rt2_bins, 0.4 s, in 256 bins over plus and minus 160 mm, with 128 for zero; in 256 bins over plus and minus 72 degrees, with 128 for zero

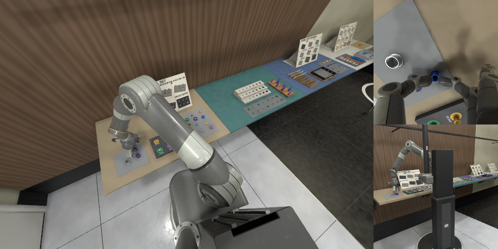R 476 392 23, 2 0 -100, 94 -33 2, 12, tips 0 -20 157, 30 112 167, 0 16 159, -30 112 168. Base. Camera 10 137 871, 55 -16 -82, -28 -96 0

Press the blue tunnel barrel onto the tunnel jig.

0 133 96 160 128 128 128 255 128 130 128 128 124 131 128 126 127 128 124 131 128 128 128
